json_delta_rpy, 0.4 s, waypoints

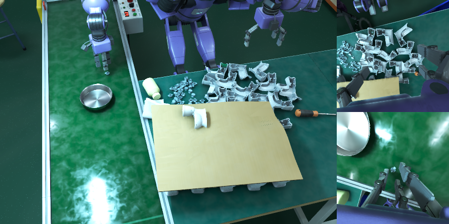R 337 -564 68, 0 0 -100, -98 -18 0, 25. L 558 125 251, 0 0 -100, 0 100 0, 128. Camera 1582 -552 1185, -61 16 -78, 23 97 1

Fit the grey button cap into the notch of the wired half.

{"right": {"position": {"x": -0.4, "y": -11.4, "z": -36.7}, "rotation": {"roll": 0.1, "pitch": 0.1, "yaw": -4.8}}, "left": {"position": {"x": 0.1, "y": -0.1, "z": 0.0}}}
